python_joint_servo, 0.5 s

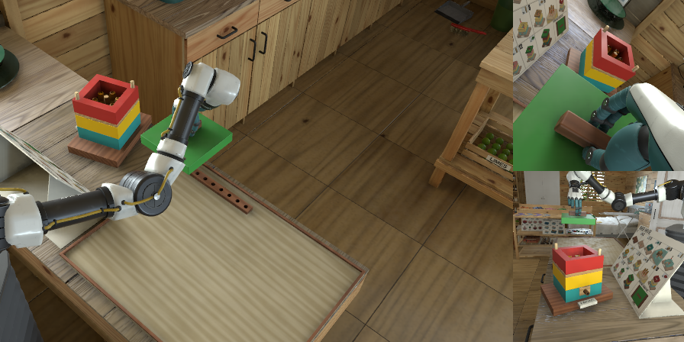R joints 51 58 67 78 -107 -54, 462 -555 300, 0 0 -100, 69 73 0, 17, tips 15 29 124, 25 61 126, 7 61 126, -11 43 56, -22 42 51. Torso joints 459. Base. Camera -626 -560 1288, 68 -13 -72, -8 -99 10
arm.servo_j([0.892, 1.013, 1.169, 1.359, -1.875, -0.939])
arm.gripper.move(0.017)
arm.move_thumb(0.015, 0.029, 0.124)
arm.move_index(0.025, 0.061, 0.126)
arm.move_middle(0.007, 0.061, 0.126)
arm.move_ring(-0.011, 0.043, 0.056)
arm.move_little(-0.022, 0.042, 0.051)
torso.move(0.459)
base.move(0.000, 0.000, 0.000)

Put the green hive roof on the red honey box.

arm.servo_j([0.908, 0.988, 1.174, 1.330, -1.884, -0.926])
arm.gripper.move(0.002)
arm.move_thumb(0.018, 0.052, 0.116)
arm.move_index(0.023, 0.051, 0.123)
arm.move_middle(0.006, 0.048, 0.120)
arm.move_little(-0.021, 0.041, 0.051)
base.move(0.054, 0.023, 0.163)
